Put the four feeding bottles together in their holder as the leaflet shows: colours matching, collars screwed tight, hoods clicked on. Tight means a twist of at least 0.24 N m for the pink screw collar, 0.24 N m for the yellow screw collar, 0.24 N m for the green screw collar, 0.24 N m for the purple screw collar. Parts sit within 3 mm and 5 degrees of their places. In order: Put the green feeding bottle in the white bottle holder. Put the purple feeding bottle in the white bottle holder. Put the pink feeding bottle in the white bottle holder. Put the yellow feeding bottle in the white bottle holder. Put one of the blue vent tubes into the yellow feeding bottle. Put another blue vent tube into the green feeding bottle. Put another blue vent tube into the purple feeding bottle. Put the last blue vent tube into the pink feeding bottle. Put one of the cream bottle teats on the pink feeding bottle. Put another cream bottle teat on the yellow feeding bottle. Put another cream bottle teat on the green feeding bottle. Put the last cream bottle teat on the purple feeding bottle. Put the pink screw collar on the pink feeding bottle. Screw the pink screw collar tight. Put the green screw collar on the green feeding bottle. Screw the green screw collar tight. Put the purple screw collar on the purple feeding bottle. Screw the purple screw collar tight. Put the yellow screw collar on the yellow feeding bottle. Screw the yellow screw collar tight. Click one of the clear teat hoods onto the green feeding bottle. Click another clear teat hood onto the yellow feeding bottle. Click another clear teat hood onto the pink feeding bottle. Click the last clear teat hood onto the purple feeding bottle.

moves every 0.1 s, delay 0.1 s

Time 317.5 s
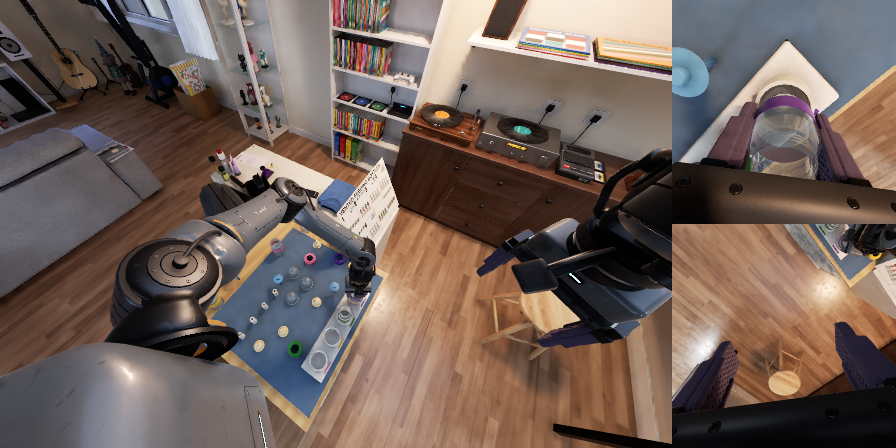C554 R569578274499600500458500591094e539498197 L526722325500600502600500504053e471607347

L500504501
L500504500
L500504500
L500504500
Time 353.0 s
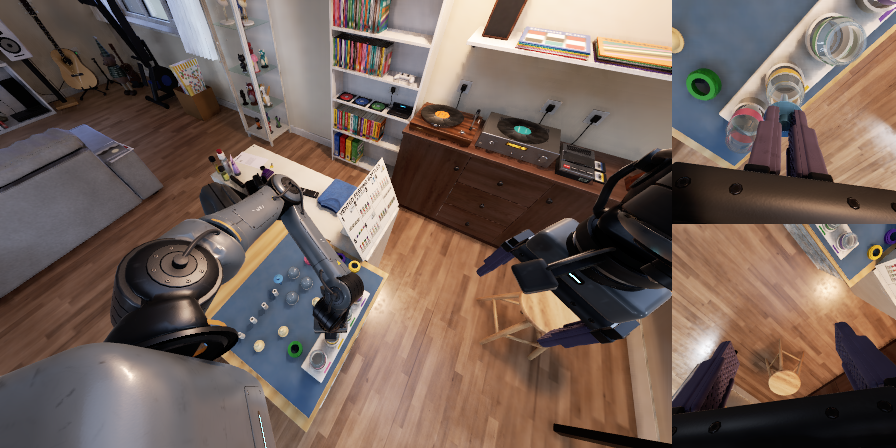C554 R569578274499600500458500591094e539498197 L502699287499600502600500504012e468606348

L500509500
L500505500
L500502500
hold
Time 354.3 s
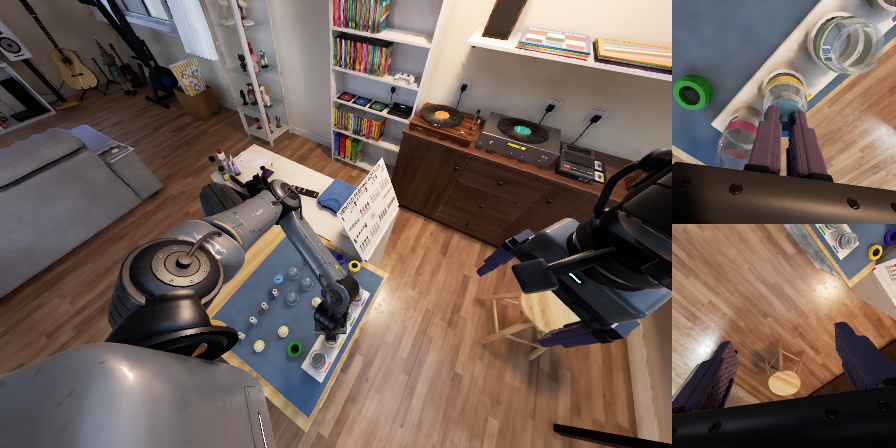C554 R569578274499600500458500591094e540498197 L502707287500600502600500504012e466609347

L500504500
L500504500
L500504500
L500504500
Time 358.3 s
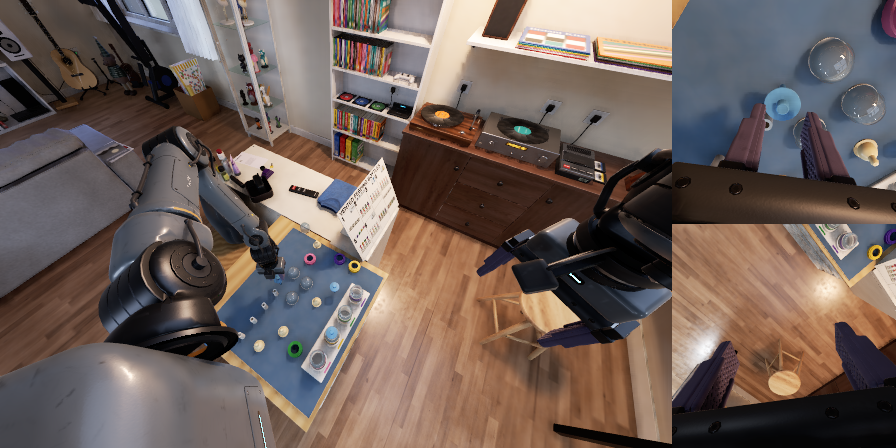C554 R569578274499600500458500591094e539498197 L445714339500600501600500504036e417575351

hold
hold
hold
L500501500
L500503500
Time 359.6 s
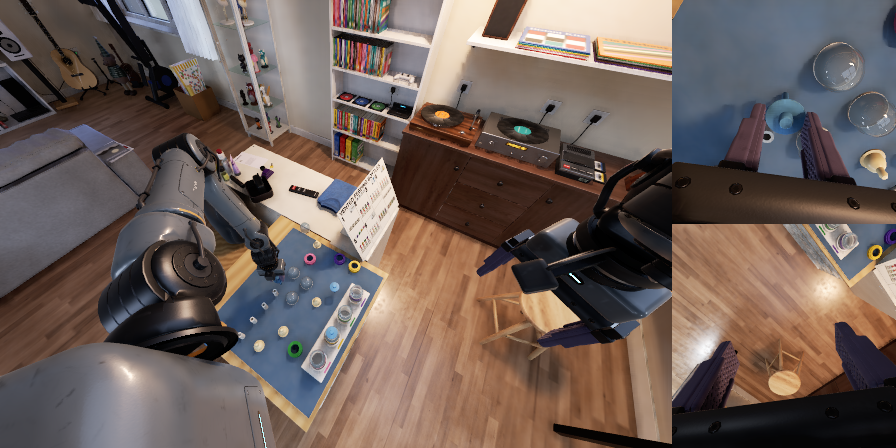C554 R569578274499600500458500591094e539498197 L444719340500600502600500504036e420579352

hold
hold
L500500500500500500471
hold
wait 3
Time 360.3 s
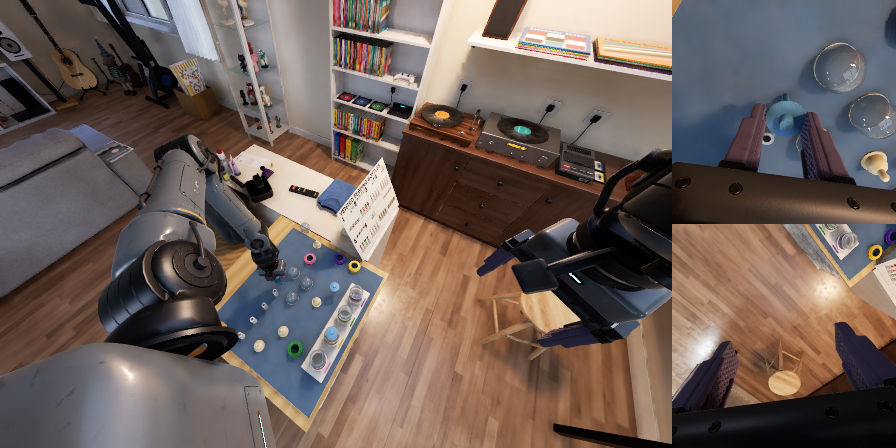C554 R569578274499600500458500591094e539498197 L444720340500600502600500504025e420580352

hold
hold
hold
L500495500
L500487500
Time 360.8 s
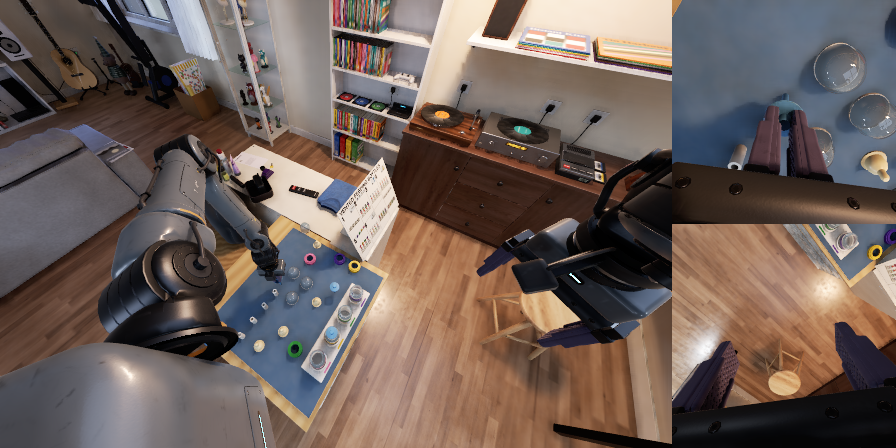C554 R569578274499600500458500591094e539498197 L444720340500600502600500504012e420580352

L502480499
L507477497
L516476492
L527475486
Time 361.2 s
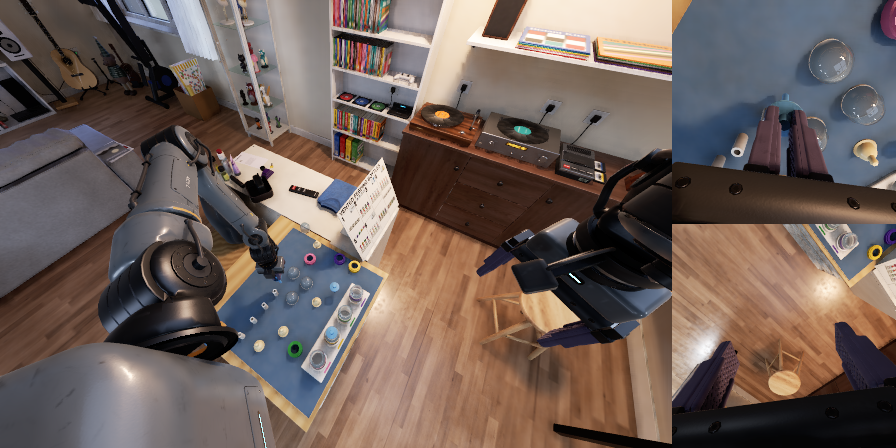C554 R569578274499600500458500591094e540498197 L446712339500600502600500504012e417573351

L536476481
L540477479
L543479478
L546481478
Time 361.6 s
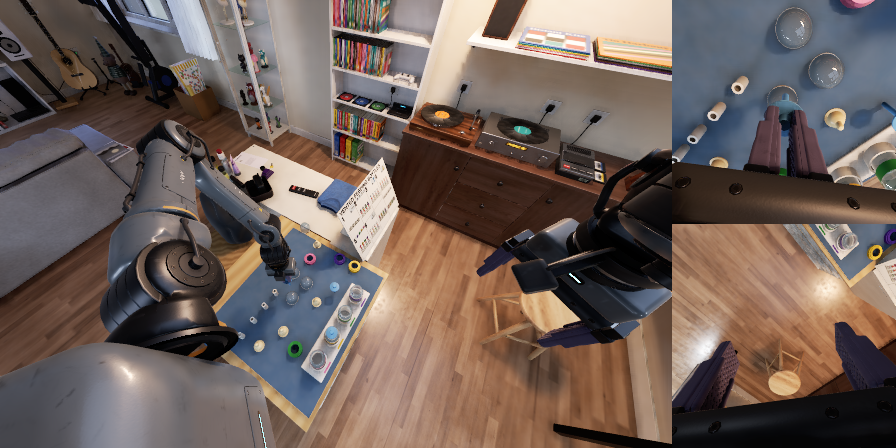C554 R569578274499600500458500591094e539498197 L460701332500600502600500504012e417572351

L547482479
L547483479e534521508
L547485478
L546486477
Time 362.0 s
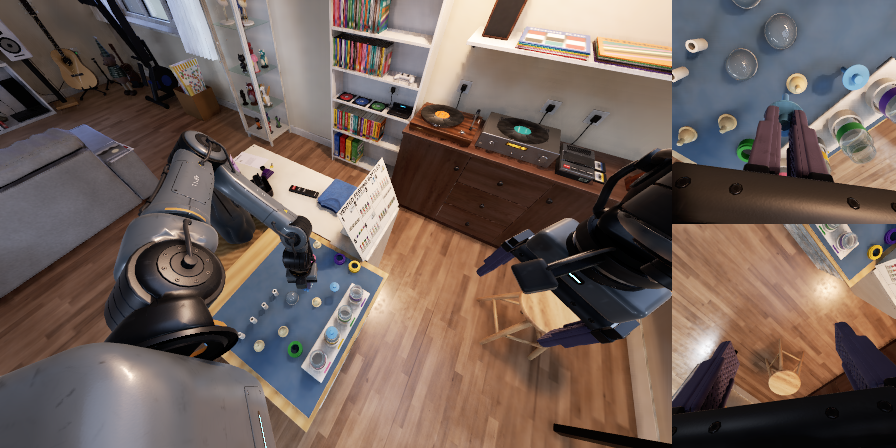C554 R568578274499600499458500591094e539498197 L481693322500600501600500504012e428580354

L545489476
L546492478
L543496480
L536500482
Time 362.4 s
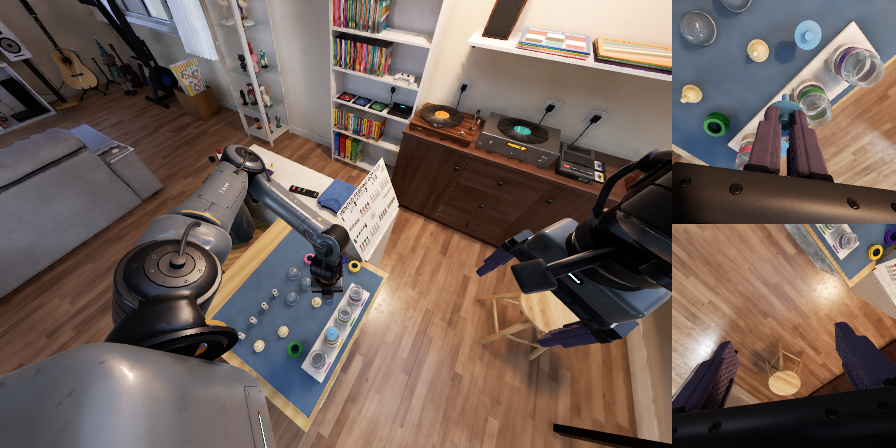C554 R569578274499600499458500591094e539498197 L504688311500600502600500504012e454592355

L526507486
L515516492e520509495
L507522496
L503524499
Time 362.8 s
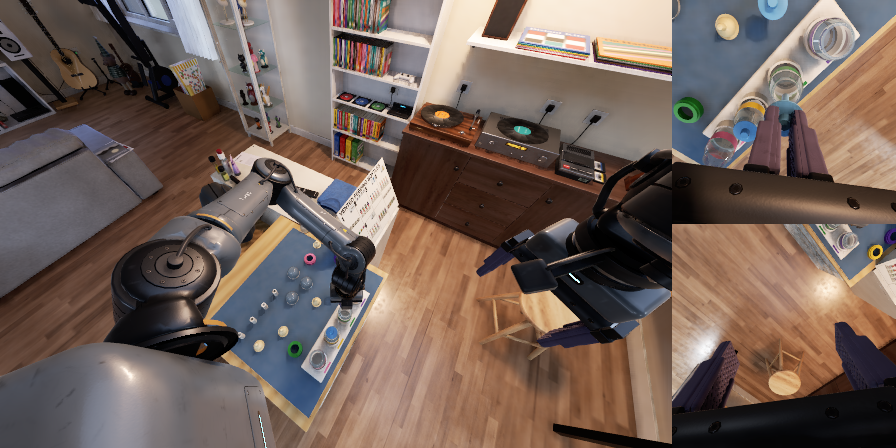C554 R569578274499600499458500591094e539498197 L514693306500600502600500504012e464598353

L500523499
L500519500
L500514500
L499510500
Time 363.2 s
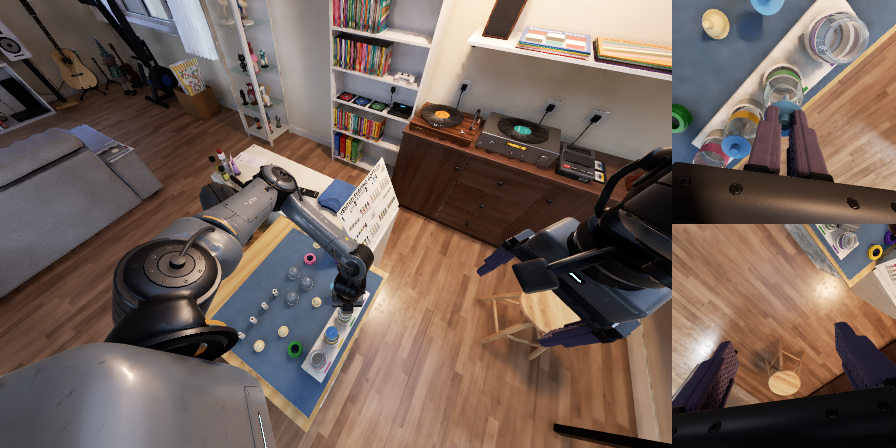C554 R569578274499600500458500591094e539498197 L515701306500600502600500504012e464601351

L499506500
hold
hold
hold
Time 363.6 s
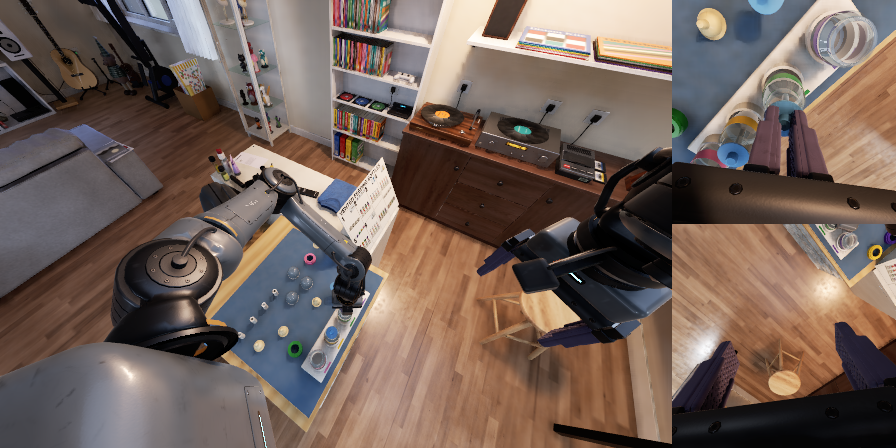C554 R569578274499600500458500591094e539498197 L514704306500600502600500504012e464602351

L500501500
L500503500
L500505500
L500505500
L500504500
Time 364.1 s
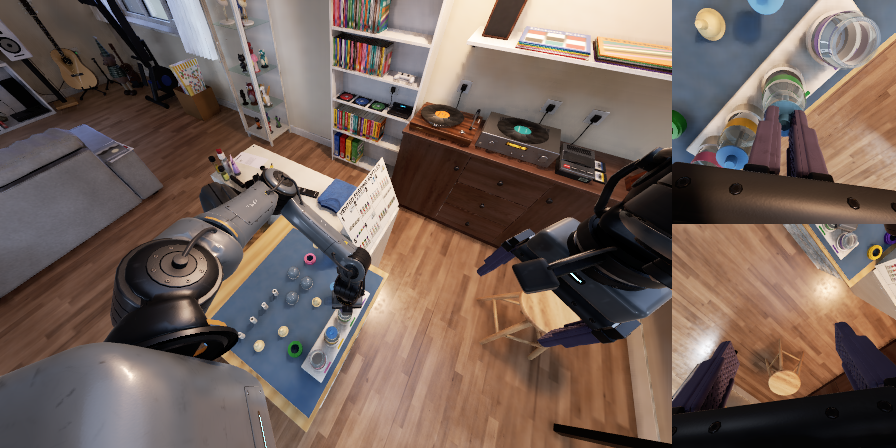C554 R569578274499600500458500591094e539498197 L514706306500600502600500504012e464603350

L500504501
L500505501
L500505500
L500505500
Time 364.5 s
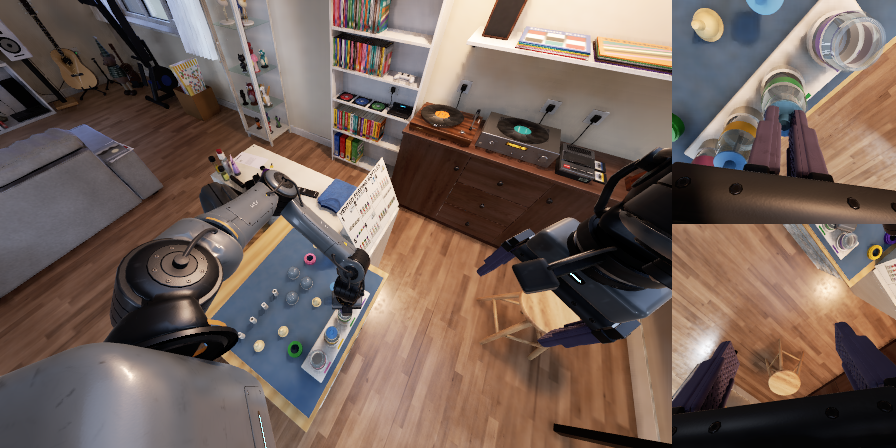C554 R569578274499600500458500591094e539498197 L514707306500600502600500504012e464603350

L500504500
L500504500
L499504500
L500499500
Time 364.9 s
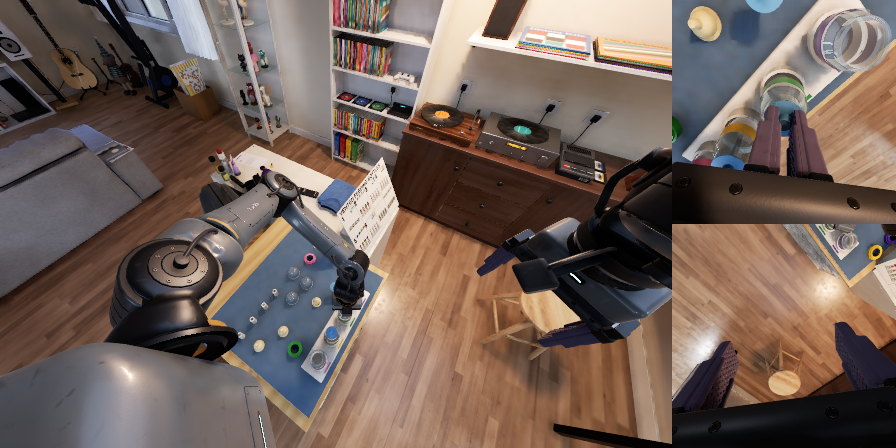C554 R569578274499600500458500591094e539498197 L514709306500600501600500504012e465604350

hold
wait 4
L500500500500500500523
hold
hold
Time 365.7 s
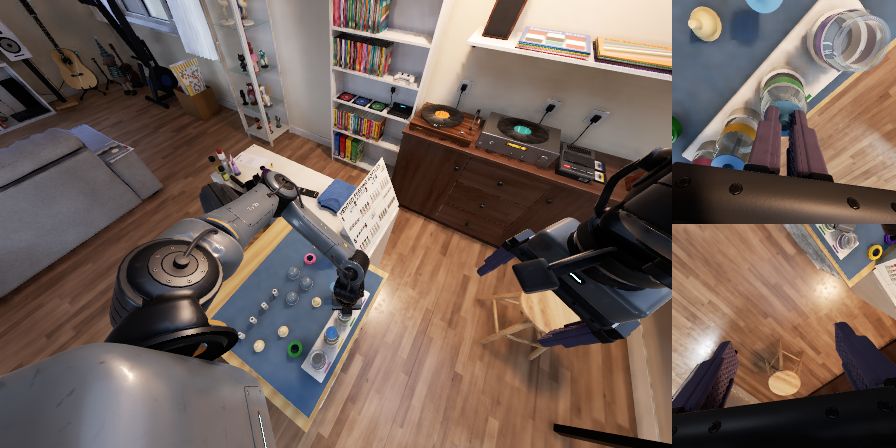C554 R569578274499600500458500591094e539498197 L514709306500600502600500504012e465604350

hold
hold
hold
L500498500
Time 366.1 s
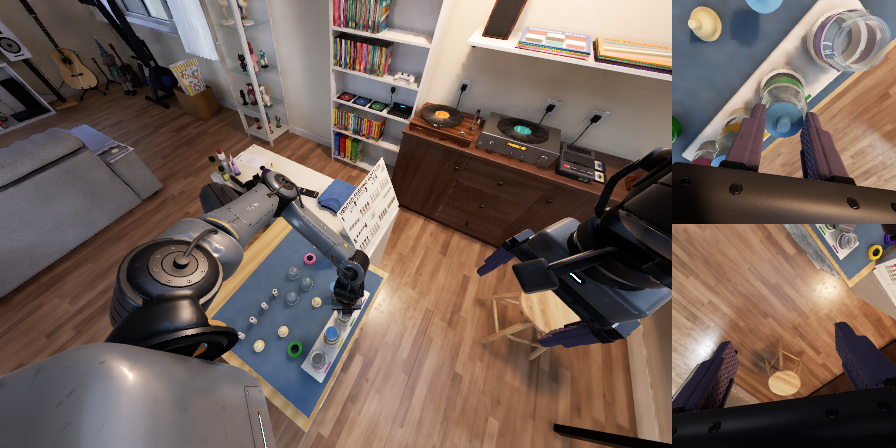C554 R569578274499600500458500591094e539498197 L514709306500600502600500504035e465604350

L499490500
L499483501
L498481505
L496485510
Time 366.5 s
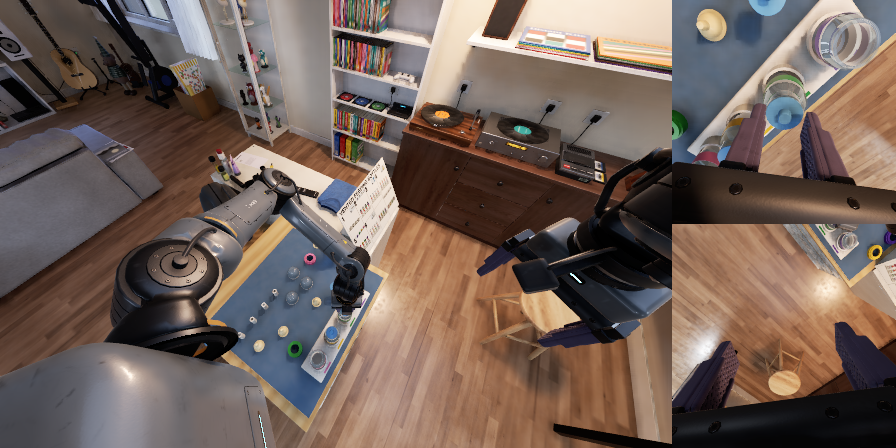C554 R569578274499600500458500591094e539498197 L514702307500600502600500504035e463601351

L492496519
L490507527
L487517533
L486522534
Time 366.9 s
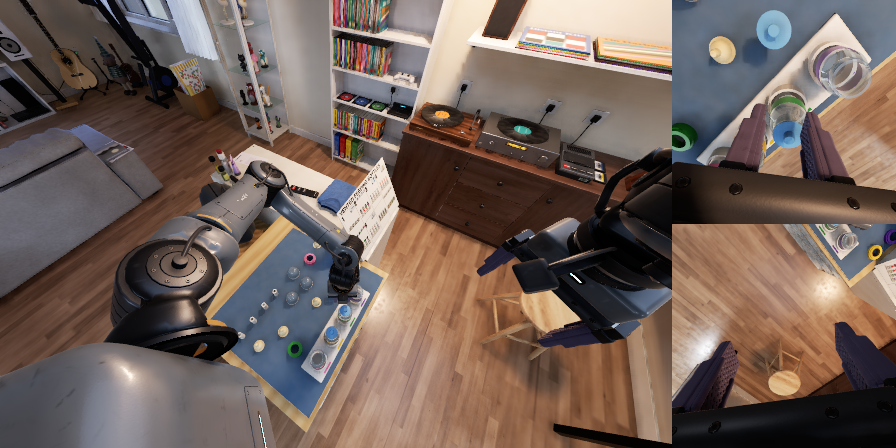C554 R569578274499600500458500591094e539498197 L510703316500600502600500504035e457598353

L487521530
L490518524
L493514517
L495510512
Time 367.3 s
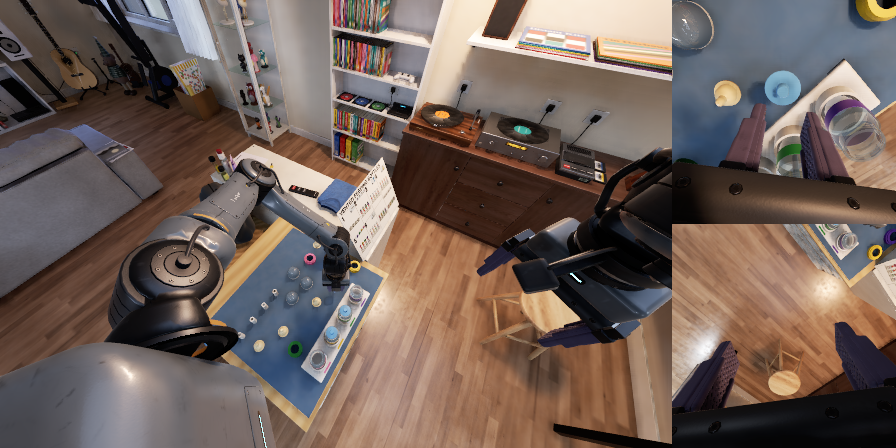C554 R569578274499600500458500591094e539498197 L505712328500600502600500504035e451597353

L497506509
L498504507
L499503503
hold
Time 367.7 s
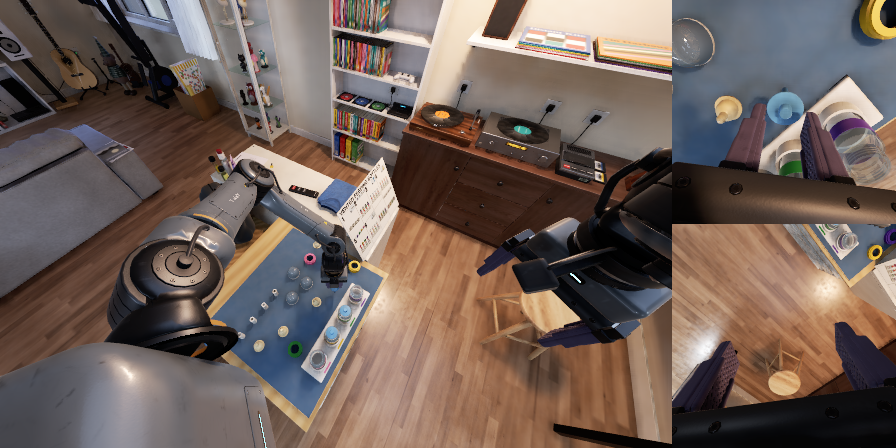C554 R569578274499600500458500591094e539498197 L504715332500600502600500504035e450598353

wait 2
L500501500
L500504500
L501505500
L501506499
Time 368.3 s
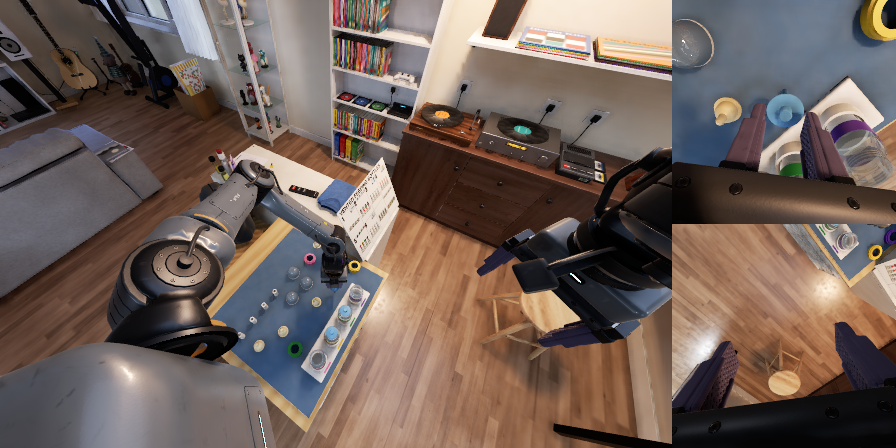C554 R569578274499600500458500591094e539498197 L504716332500600502600500504035e450598353

L501506499
L500506500
L501505501
L501504500
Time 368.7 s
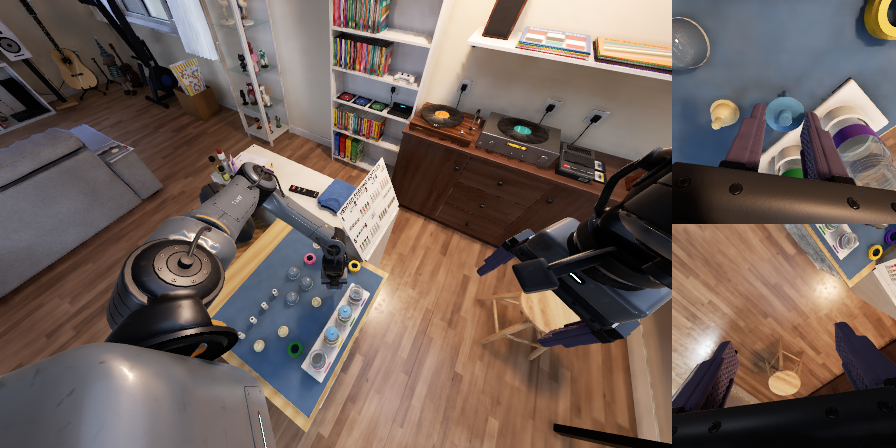C554 R569578274499600500458500591094e539498197 L504719332500600502600500504035e451600353

L500503500
hold
L500500500
hold
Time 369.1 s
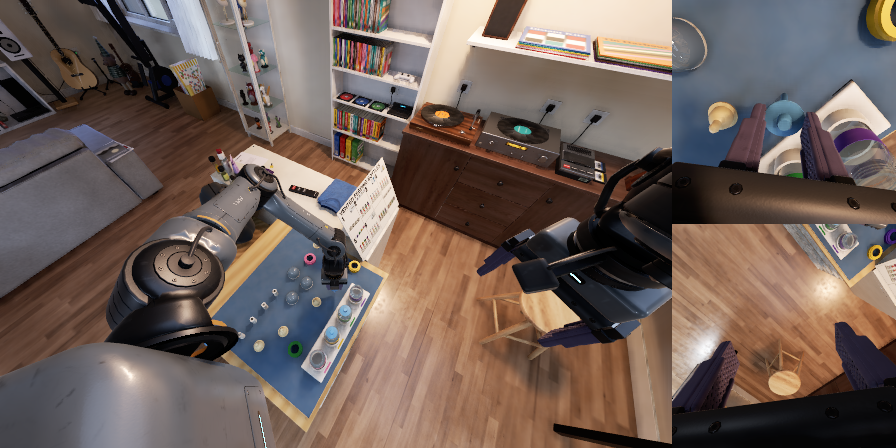C554 R569578274499600500458500591094e539498197 L504720332500600502600500504035e451600352

L500500500500500500472
hold
L500500500
hold
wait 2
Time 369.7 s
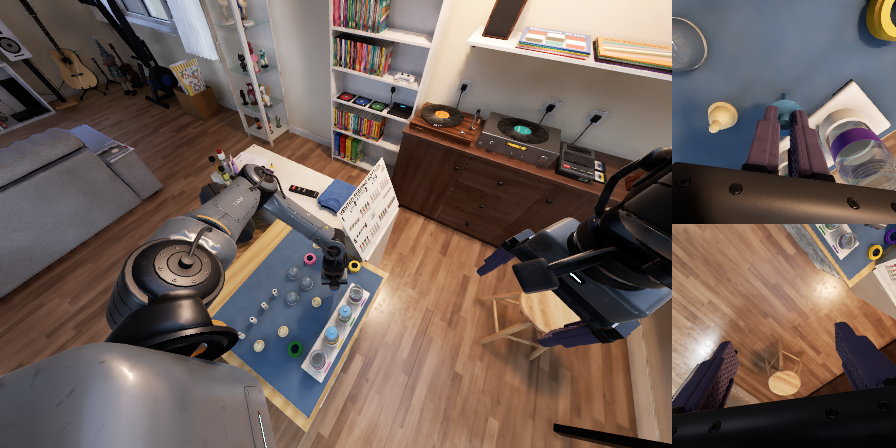C554 R569578274499600500458500591094e539498197 L504720332500600502600500504013e451600352

hold
L500494500
L500486501
L500478501e496487505
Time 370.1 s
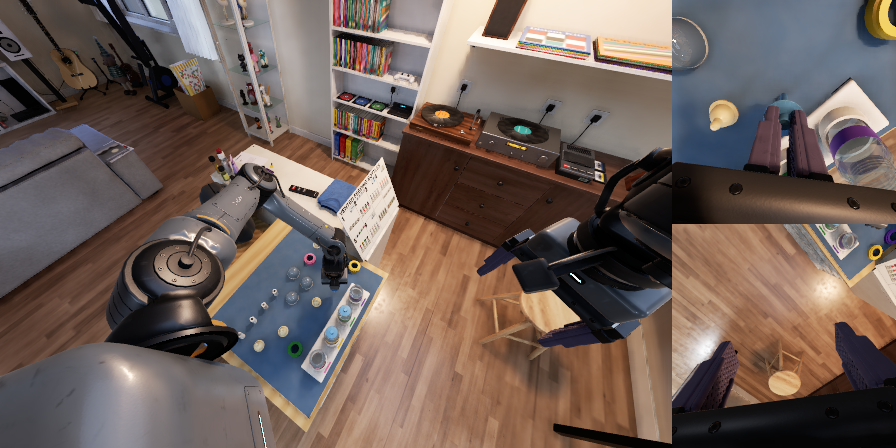C554 R569578274499600500458500591094e539498197 L504717332500600502600500504012e450599353

L500471500e495483506
L505465499
L513461497
L522461493
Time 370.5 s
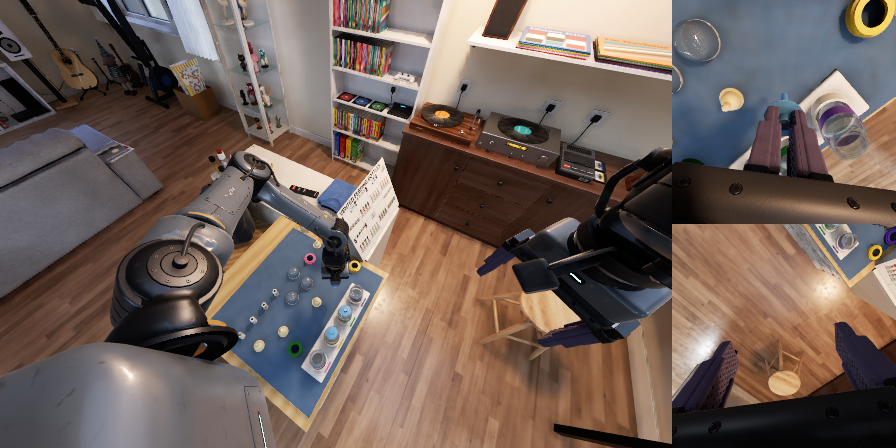C554 R569578274499600500458500591094e539498197 L506704332500600502600500504012e448593355

L529463491
L531470490
L530478490
L526489491
